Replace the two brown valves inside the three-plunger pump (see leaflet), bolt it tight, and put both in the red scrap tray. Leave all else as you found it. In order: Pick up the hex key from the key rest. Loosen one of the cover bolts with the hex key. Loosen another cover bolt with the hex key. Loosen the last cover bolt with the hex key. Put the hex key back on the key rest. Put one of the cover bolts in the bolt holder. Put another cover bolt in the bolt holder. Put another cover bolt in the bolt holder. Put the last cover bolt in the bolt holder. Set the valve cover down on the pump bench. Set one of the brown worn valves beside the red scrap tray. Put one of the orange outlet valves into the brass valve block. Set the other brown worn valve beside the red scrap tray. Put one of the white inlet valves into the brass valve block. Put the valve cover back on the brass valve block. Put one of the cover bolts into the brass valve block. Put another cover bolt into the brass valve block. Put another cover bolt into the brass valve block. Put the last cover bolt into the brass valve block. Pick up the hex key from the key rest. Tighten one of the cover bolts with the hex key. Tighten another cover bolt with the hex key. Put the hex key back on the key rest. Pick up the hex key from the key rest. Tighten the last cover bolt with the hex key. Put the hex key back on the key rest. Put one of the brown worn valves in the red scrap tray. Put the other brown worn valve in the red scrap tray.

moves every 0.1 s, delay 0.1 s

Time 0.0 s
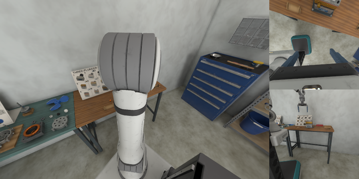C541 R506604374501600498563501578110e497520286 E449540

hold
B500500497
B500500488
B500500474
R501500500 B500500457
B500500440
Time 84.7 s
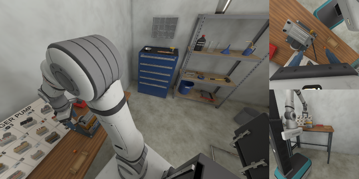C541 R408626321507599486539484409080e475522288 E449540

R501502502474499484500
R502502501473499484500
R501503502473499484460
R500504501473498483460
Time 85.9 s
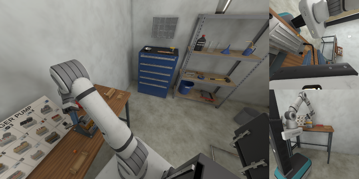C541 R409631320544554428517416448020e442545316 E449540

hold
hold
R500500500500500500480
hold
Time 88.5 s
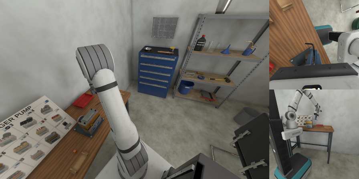C541 R438635374516597481575475439004e471531317 E449540

R531524557517488520500
R528524556516488521500
R526526556514489521500
R526527556513489521500
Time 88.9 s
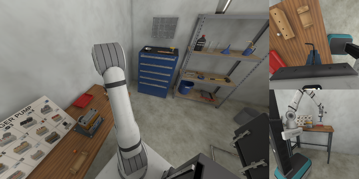C541 R450644396489599502586510450004e480532324 E449540

R526529554512489521500
R527530552512490521500
R524532547510491518500
R519532539508493515500
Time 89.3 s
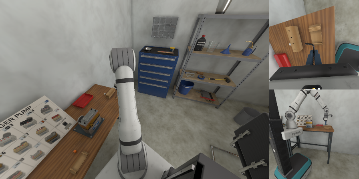C541 R461656416462591513585541466004e489541339 E449540

R511529524505496510500
R505524511502498505500
R501514503
hold
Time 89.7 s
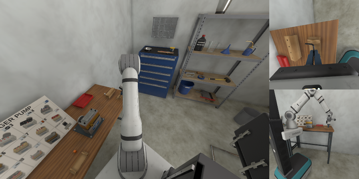C541 R464665423453587514582549472004e493549348 E449540

hold
hold
R500504500499500501500
R500507500498499501500
R500509500
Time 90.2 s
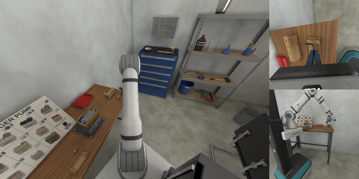C541 R464666423452587514582550472004e493551350 E449540

R500507500
R500506500
R500506500
hold
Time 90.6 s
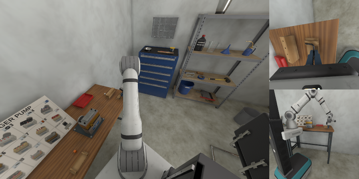C541 R464669423452587513582549472004e493552351 E449540

hold
hold
R500500500500500500515
R500500500500500500507
hold
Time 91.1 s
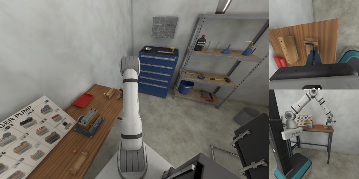C541 R464670423452587513582549472004e493553351 E449540

hold
R501498500
R504491499
R508482496
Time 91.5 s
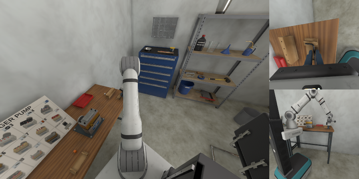C541 R464670423452587513582549472011e493552351 E449540

R504473490499502499500
R496467483499505497500
R484464473498508495500
R477463463497511493500
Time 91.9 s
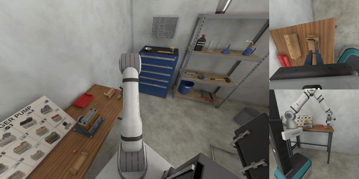C541 R463657416456589514582546466011e492542340 E449540

R474464457496513492500
R474466454496514491500
R474470451495514491500
R474472448494514492500
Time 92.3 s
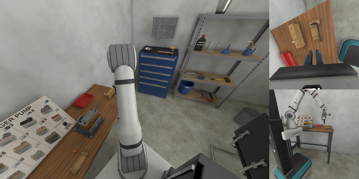C541 R454644401468593517579536451011e486529319 E449540

R473474447493514492500
R473474449493515492500
R473475450493516492500
R474477449492516493500
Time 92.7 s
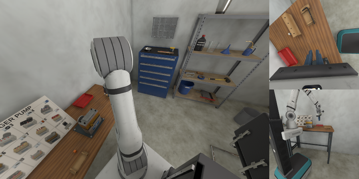C541 R443634380482597514571523433011e484523302 E449540

R473480446491516493500
R471484446491515493500
R472494451491514494500
R477504458492512495500
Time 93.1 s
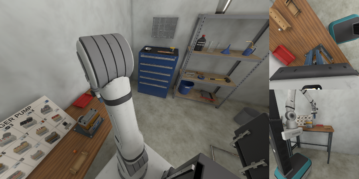C541 R432626359494600506557509418011e483521293 E449540

R486513474494508497500
R493517487497504499500
R498513496
hold
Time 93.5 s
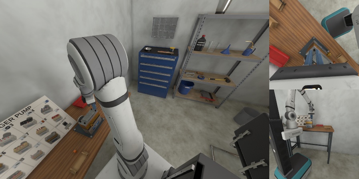C541 R427631350498600501548502412011e480522294 E449540

hold
hold
R499504501500500500506
R498508501
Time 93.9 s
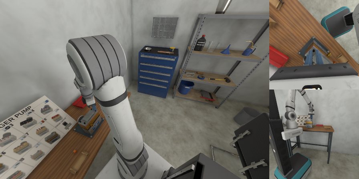C541 R427632350498600501548502412011e479522294 E449540

R498510501
R499509500
R500507499
R500505499
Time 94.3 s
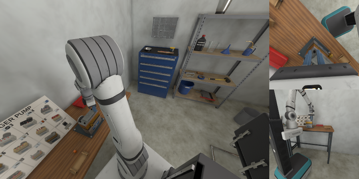C541 R426636350498600501548502412017e477523296 E449540

R500503499
hold
hold
hold
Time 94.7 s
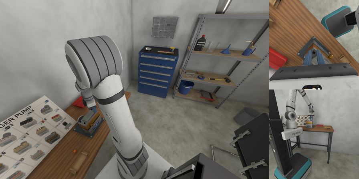C541 R426637350498600501548502412017e477523296 E449540

R500499500500500500483
hold
hold
R500500500
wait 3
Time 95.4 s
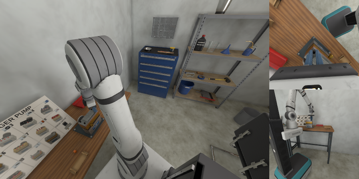C541 R426637350498600501548502412008e477523296 E449540

hold
R501500500499489500500
R501500500499470500500
R501501500500453500500
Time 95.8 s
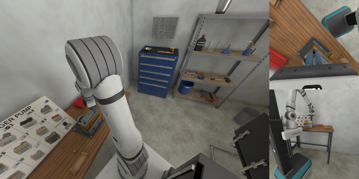C541 R426637350498600500557501418008e477523296 E449540

R501501500500443500500
R501501500500439500500
R501501500500439500500
R501500500500452500500
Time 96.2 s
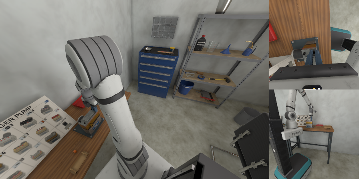C541 R425637350498600498600502492008e477523296 E449540

R501498500500475499500
R501498500500492499500
R501498500
hold
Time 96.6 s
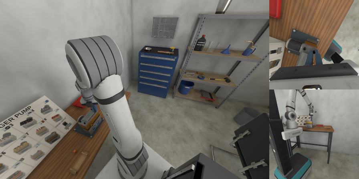C541 R425636349499600498599501514008e477523296 E449540

hold
R500489500
R500479500
R500472500
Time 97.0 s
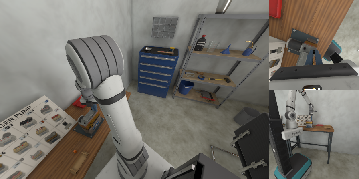C541 R426632349499600498599501514008e479522294 E449540

R500472500
R499472500
R500472501
R501472509500501500500
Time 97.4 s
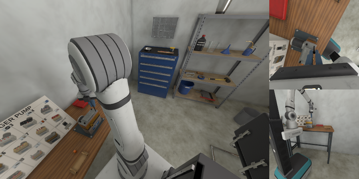C541 R425621349499600498599501514008e483521290 E449540

R503474520500502500500
R505481539500504500500
R507488555500505500500
R506496566500506500500
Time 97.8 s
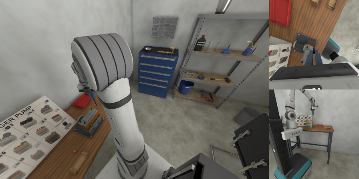C541 R427612364499600498600502509008e481522296 E449540

R505501568500506500500
R505506569501506500500
R507509569501506500500
R507513570501506500500
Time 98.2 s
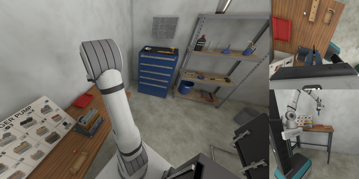C541 R430614391498600497600502501008e475529314 E449540

R506515569501506500500
R505517569501506499500
R505519567501506500500
R507521566501506500500
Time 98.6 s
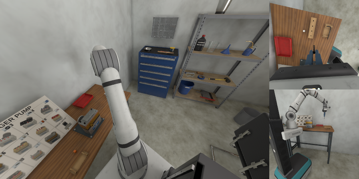C541 R432620418499600498600501493008e470543336 E449540

R508524564501505500500
R507529557501505500500
R505532546501504500500
R503530529501503500500
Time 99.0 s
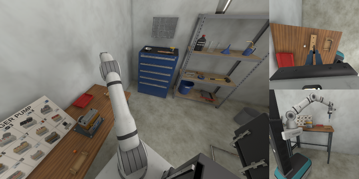C541 R435631441498600498599501486008e468563354 E449540

R501524513
R500514504
hold
R500500500
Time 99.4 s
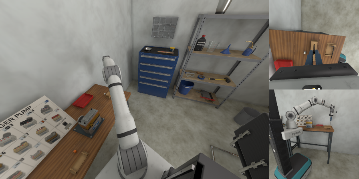C541 R436638445499600498599501485008e467568358 E449540

hold
hold
hold
R500503499499500500500
R501506498
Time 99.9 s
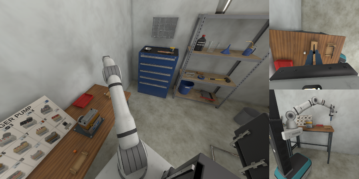C541 R435638445498600498599501485008e467568358 E449540

R501508498499500500500
R500507499
R500507500
R499506500
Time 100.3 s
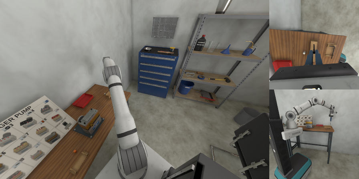C541 R435641444498600497599501485008e467569358 E449540

R500505500
R499503500
R499503500
R499503500
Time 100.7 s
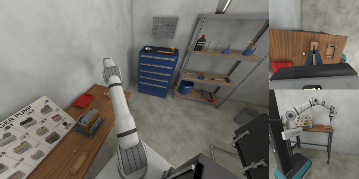C541 R435643444499600497599501485008e467569358 E449540

R500504499
R500504499
hold
hold
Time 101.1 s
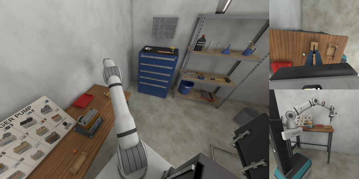C541 R435644444498600498599501485008e467569359 E449540

R500500499
R500497499
R501497499
hold
R501501499
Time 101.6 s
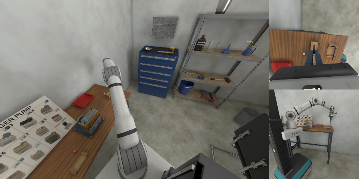C541 R435643444499600497599501485008e467569358 E449540

R500502500
R500503500
R500503501
R500502500
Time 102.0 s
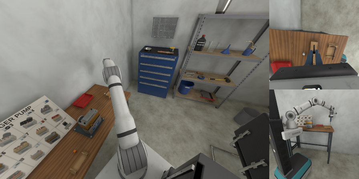C541 R435644444499600497599501485008e467569358 E449540

hold
hold
hold
R500504500
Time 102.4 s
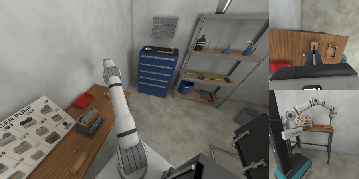C541 R435644444499600497599501485008e467569358 E449540

R500509500
R501513499
R501514499
R501514500
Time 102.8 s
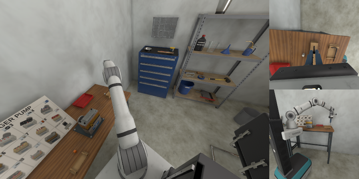C541 R435649444499600497599501485008e467570359 E449540

R500513500
R500510500
R500507499
hold
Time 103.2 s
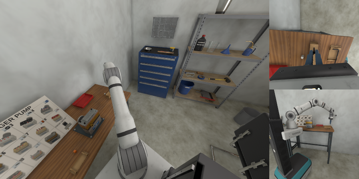C541 R435653444499600497599501485008e466572360 E449540

hold
R500500500
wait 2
R500500500500500500514
R500500500500500500509
hold
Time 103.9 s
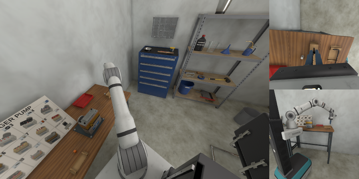C541 R435654444499600497599501485017e466572360 E449540

hold
R500494499
R500484498
R498474489500502500500
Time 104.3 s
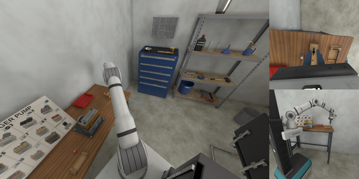C541 R435651443499600497599501485017e467571359 E449540

R495468474500504500500
R491467459500506500500
R490469450500508500500
R490474445500509500500
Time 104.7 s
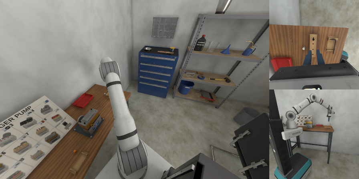C541 R432639430498600498597501477017e467555348 E449540

R491479442500509500500
R491482440500509500500
R490483439499510500500
R488483438499510500500
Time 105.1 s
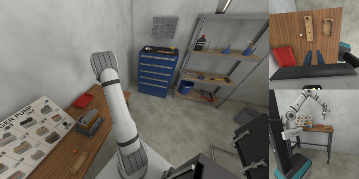C541 R429631406498600499593501464017e469538329 E449540

R487484438499510500500
R486486438500510500500
R485489439500510500500
R485492439499510500500
